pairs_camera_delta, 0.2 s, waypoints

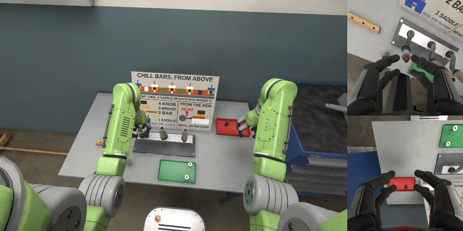R 324 73 701, 0 57 82, -100 -6 4, 40, tips 18 -28 147, 18 28 147, -18 28 146, -18 -28 146. L -160 74 752, 0 57 82, 95 -26 18, 23, tips 19 19 146, 18 -19 147, -18 -19 146, -18 19 146. Base. Head 5 55. Camera 1640, 0 -57 -82

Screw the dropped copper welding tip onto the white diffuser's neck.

R: position x=+0 y=+0 z=+0 thumb thumb_x=+0 thumb_y=+0 thumb_z=+0 index index_x=+0 index_y=+0 index_z=+0 middle middle_x=+0 middle_y=+0 middle_z=+0 ring ring_x=+0 ring_y=+0 ring_z=+0 | L: position x=+3 y=-1 z=+1 rotation rx=-0.1 ry=-5.5 rz=-7.8 grip=+1 thumb thumb_x=+0 thumb_y=+0 thumb_z=+0 index index_x=+0 index_y=+0 index_z=+0 middle middle_x=+0 middle_y=-1 middle_z=+1 ring ring_x=+0 ring_y=+0 ring_z=+0 | base forward=+0 left=+0 turn_left=+0.0 | head pan=+0.1 tilt=+0.0
